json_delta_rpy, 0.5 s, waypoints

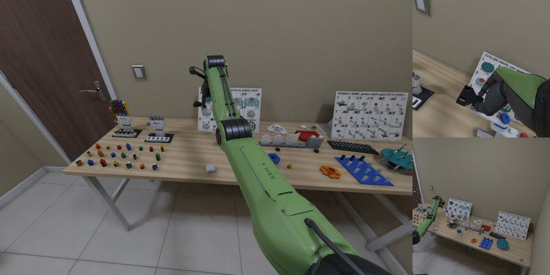R 759 -316 265, 13 17 -98, 86 -51 3, 8, tips 15 31 124, 16 62 126, 6 45 62, -10 43 56. Base. Head -25 35. Camera 130 -38 524, 74 -35 -57, -42 -91 0

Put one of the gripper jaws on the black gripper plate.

{"arm": {"position": {"x": -0.5, "y": -0.1, "z": -0.1}, "rotation": {"roll": 0.0, "pitch": 0.1, "yaw": 0.0}, "grip": 0.15, "thumb": {"thumb_x": 0.0, "thumb_y": -4.0, "thumb_z": 0.0}, "index": {"index_x": -0.9, "index_y": 5.5, "index_z": -0.1}, "middle": {"middle_x": 0.0, "middle_y": -1.1, "middle_z": 4.9}, "ring": {"ring_x": 0.1, "ring_y": -1.7, "ring_z": 6.2}}}
